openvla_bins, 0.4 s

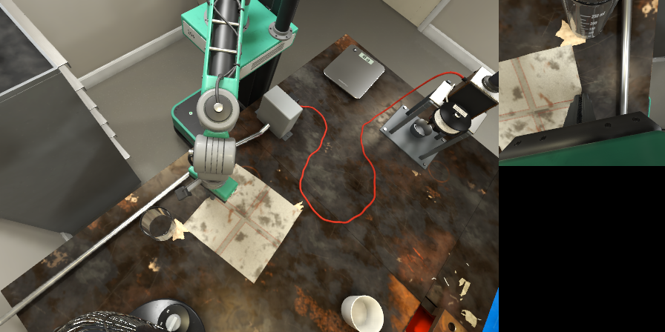R -104 77 721, -15 37 92, -80 -60 11, 5. Camera 1579, 15 -37 -92

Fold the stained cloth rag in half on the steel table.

128 126 123 128 128 128 14
